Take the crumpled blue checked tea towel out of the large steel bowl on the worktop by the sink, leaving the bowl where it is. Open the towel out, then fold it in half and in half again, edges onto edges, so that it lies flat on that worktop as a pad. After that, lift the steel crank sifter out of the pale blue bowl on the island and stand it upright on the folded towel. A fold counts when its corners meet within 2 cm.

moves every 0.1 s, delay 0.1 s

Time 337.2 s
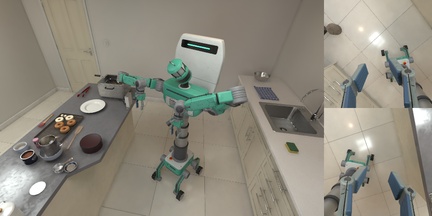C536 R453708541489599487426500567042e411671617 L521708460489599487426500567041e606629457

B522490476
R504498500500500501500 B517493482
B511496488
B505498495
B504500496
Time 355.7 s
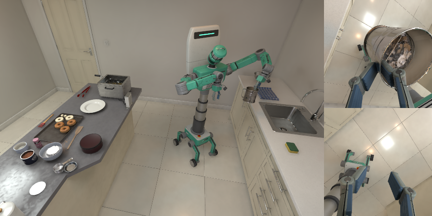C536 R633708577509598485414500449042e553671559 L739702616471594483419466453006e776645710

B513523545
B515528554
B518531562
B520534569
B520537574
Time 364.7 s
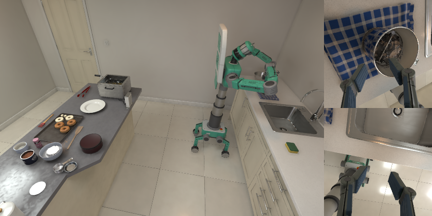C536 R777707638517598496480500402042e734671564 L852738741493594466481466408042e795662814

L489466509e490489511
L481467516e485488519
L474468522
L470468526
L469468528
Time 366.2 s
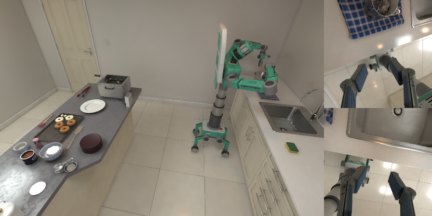C536 R777707638517598496480500402042e734671564 L822700767493594466481465408042e765653845

hold
hold
hold
hold
hold
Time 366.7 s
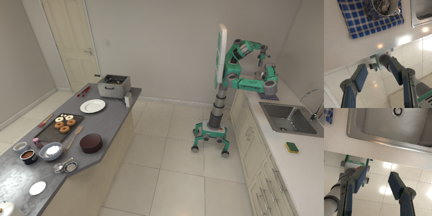C536 R777707638517598496480500402042e734671564 L822700767493594466481466408042e765653845

hold
hold
hold
hold
hold
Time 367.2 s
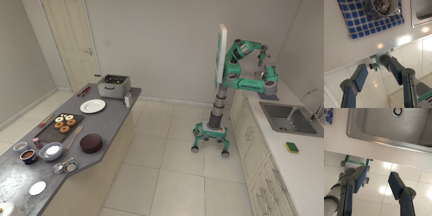C536 R777707638517598496480500402042e734671564 L822700767493594466481466408042e765653845

hold
hold
hold
hold
hold
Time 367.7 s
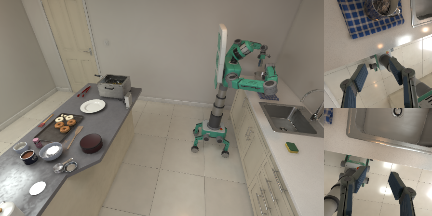C536 R777707638517598496480500402042e734671564 L822700767493594466481466408042e765653845

hold
hold
hold
hold
hold
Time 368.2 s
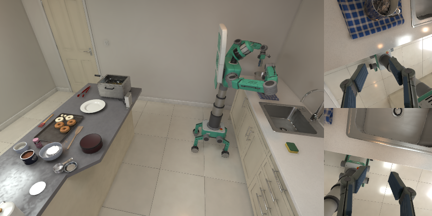C536 R777707638517598496480500402042e734671564 L822700767493594466481466408042e765653845

hold
hold
hold
hold
hold
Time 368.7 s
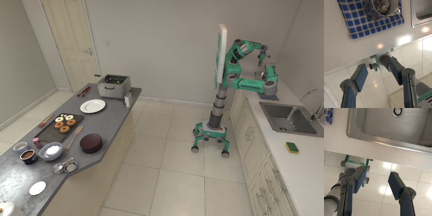C536 R777707638517598496480500402042e734671564 L822700767493594466481466408042e765653845

hold
hold
hold
hold
hold
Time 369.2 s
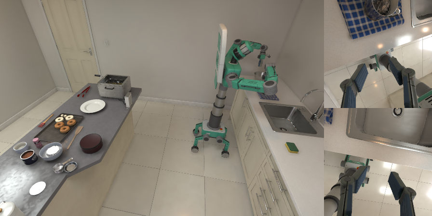C536 R777707638517598496480500402042e734671564 L822700767493594466481466408042e765653845

hold
hold
hold
hold
hold
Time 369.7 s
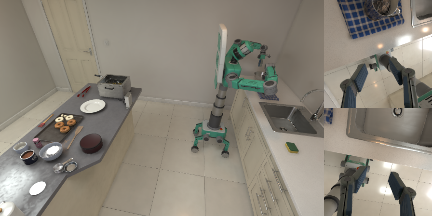C536 R777707638517598496480500402042e734671564 L822700767493594466481466408042e765653845

done
